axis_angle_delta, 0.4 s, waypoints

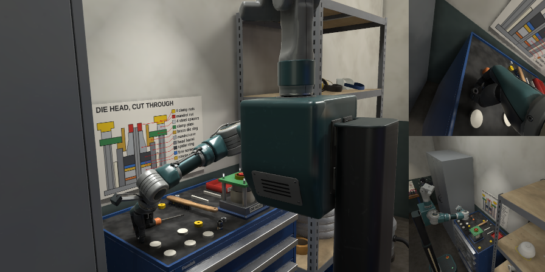R 548 85 16, 0 0 -100, 96 -28 0, 4, tips 15 34 125, 15 61 126, 6 43 74, -10 40 66, -21 39 59. Base. Camera -296 634 496, 69 -70 -16, -72 -70 -4

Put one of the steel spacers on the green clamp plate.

position: -0.6 -6.2 4.8; rotation: -0.06 -0.57 0.82 0.4; gripper: 0.0; thumb: 0.1 1.3 -0.4; index: 0.2 -1.1 -0.3; middle: 0.0 0.0 -0.5; ring: 0.0 0.0 -0.5; little: 0.1 0.1 -0.4
base: 0.0 0.0 0.0
